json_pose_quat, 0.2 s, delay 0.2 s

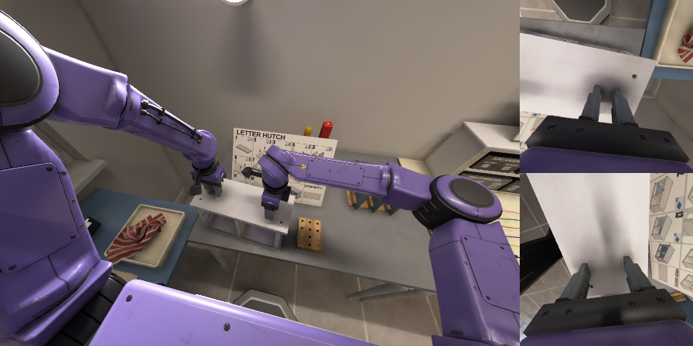R 409 36 188, 0 0 -100, 100 -9 0, 61. L 429 244 188, 0 0 -100, 9 100 0, 23. Base. Head 12 50. Camera 125 16 700, 63 13 -77, 21 -98 0
{"right": {"position": [0.409, 0.036, 0.188], "rotation": [0.001, -0.737, -0.675, 0.000], "gripper": 0.061}, "left": {"position": [0.429, 0.244, 0.188], "rotation": [0.000, -0.043, -0.999, 0.001], "gripper": 0.023}, "base": [0.000, 0.000, 0.000], "head": [0.211, 0.874]}

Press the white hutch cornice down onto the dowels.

{"right": {"position": [0.409, 0.036, 0.182]}, "left": {"position": [0.428, 0.244, 0.182], "rotation": [0.001, -0.043, -0.999, 0.001]}, "head": [0.210, 0.874]}
